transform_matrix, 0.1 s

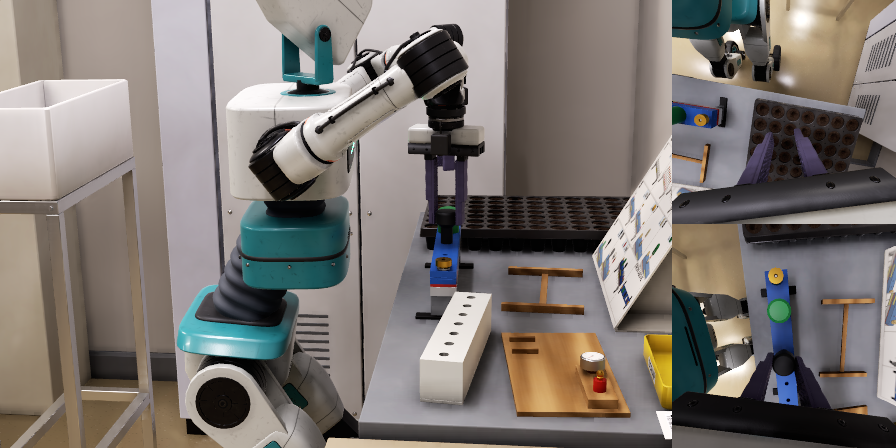R 319 -50 141, 1 0 -100, 95 -31 1, 38. L 329 293 172, 0 0 -100, -24 97 0, 38. Base. Camera 252 -1898 615, -7 96 -25, 100 7 -3
right matrix: 0.307 0.952 0.006 0.319 0.952 -0.307 0.003 -0.050 0.005 0.005 -1.000 0.141; gripper: 0.038
left matrix: -0.971 -0.238 0.004 0.329 -0.238 0.971 0.003 0.293 -0.005 0.002 -1.000 0.172; gripper: 0.038
base: 0.000 0.000 0.000

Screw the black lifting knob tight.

right matrix: 0.729 0.684 -0.003 0.319 0.684 -0.729 0.001 -0.050 -0.001 -0.003 -1.000 0.140; gripper: 0.028
left matrix: -0.971 -0.238 0.004 0.330 -0.238 0.971 0.003 0.293 -0.005 0.002 -1.000 0.171
